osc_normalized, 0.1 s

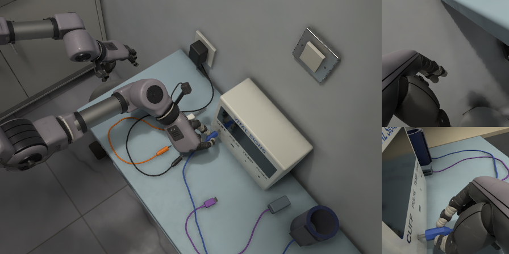R 630 -410 874, 67 -21 -71, -40 -91 -10, 3, tips 13 33 124, 21 56 125, 5 45 63, -12 43 56, -28 40 51. L 593 -12 733, 0 0 -100, -100 0 0, 96, tips 15 12 123, 26 -105 124, 5 -106 125, -16 -106 122, -40 -102 103. Camera 270 -651 1855, 31 27 -91, 79 -61 9

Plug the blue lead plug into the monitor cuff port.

[0.000, 0.000, 0.000, 0.000, 0.000, 0.000, 1.00, 0.006, 0.023, -0.013, 0.000, -0.019, -0.016, 0.000, 0.000, 0.000, 0.000, 0.000, 0.000, 0.000, 0.000, 0.000, 0.000, 0.000, 0.000, 0.000, 0.000, 0.000, -1.00, 0.000, 0.000, 0.000, 0.000, 0.000, 0.000, 0.000, 0.000, 0.000, 0.000, 0.000, 0.000, 0.000, 0.000, 0.000]
